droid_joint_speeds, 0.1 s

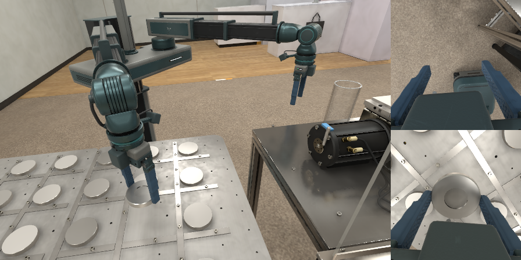R joints 31 159 159 0 -90 57, 671 -536 124, 0 0 -100, -100 -4 -1, 75. L joints -1 158 195 0 -90 1, 804 154 125, 0 0 -100, 0 -100 0, 80. Torso joints 777. Camera 1008 -725 504, -55 64 -53, 78 62 -6

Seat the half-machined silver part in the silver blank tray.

[0.09, -0.005, -0.006, 0.04, 0.01, 0.00, 0.25, 0.00, 0.000, 0.000, 0.00, 0.00, 0.00, 0.00, 0.000]
